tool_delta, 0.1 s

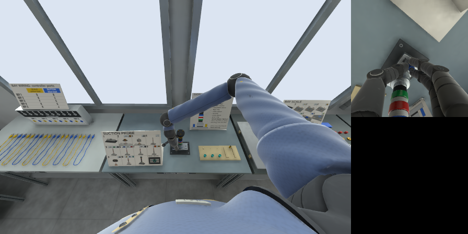R -14 884 472, 10 98 17, -53 -9 84, 0, tips 0 -12 175, 15 7 176, -15 11 177. Base. Head -9 48. Camera 948, 0 75 67, 100 0 0

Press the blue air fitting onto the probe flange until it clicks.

R501499511500500500500t500513494i500491496m500489496
